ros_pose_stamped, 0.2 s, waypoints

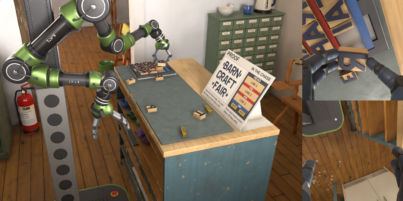R 108 -225 96, 27 -3 -96, 96 -11 27, 126, tips 0 -75 146, 12 74 147, -12 74 147. L 576 492 101, 1 4 -100, 88 -48 -1, 45, tips 0 31 145, 12 -31 147, -12 -31 147. Base. Camera -68 -1429 876, 25 85 -47, 96 -29 -1
right_pose: {position: {x: 0.1081, y: -0.2250, z: 0.0960}, orientation: {x: 0.740, y: 0.658, z: 0.090, w: 0.102}}
right_gripper: {position: 0.1261}
right_thumb: {thumb_x: 0.0000, thumb_y: -0.0749, thumb_z: 0.1456}
right_index: {index_x: 0.0115, index_y: 0.0737, index_z: 0.1467}
right_middle: {middle_x: -0.0115, middle_y: 0.0737, middle_z: 0.1467}
left_pose: {position: {x: 0.5763, y: 0.4918, z: 0.1006}, orientation: {x: -0.860, y: -0.510, z: -0.017, w: 0.016}}
left_gripper: {position: 0.0448}
left_thumb: {thumb_x: 0.0000, thumb_y: 0.0310, thumb_z: 0.1451}
left_index: {index_x: 0.0115, index_y: -0.0308, index_z: 0.1468}
left_middle: {middle_x: -0.0115, middle_y: -0.0309, middle_z: 0.1465}
base: {forward: 0.0000, left: 0.0000, turn_left: 0.000}

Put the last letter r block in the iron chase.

right_pose: {position: {x: 0.1081, y: -0.2252, z: 0.0960}, orientation: {x: 0.740, y: 0.658, z: 0.090, w: 0.102}}
right_index: {index_x: 0.0115, index_y: 0.0736, index_z: 0.1468}
right_middle: {middle_x: -0.0115, middle_y: 0.0736, middle_z: 0.1468}
left_pose: {position: {x: 0.5771, y: 0.5136, z: 0.0895}, orientation: {x: -0.750, y: -0.661, z: 0.009, w: 0.020}}
left_gripper: {position: 0.0302}
left_thumb: {thumb_x: 0.0000, thumb_y: 0.0171, thumb_z: 0.1414}
left_index: {index_x: 0.0115, index_y: -0.0191, index_z: 0.1446}
left_middle: {middle_x: -0.0115, middle_y: -0.0193, middle_z: 0.1444}
base: {forward: 0.0000, left: 0.0001, turn_left: 0.000}
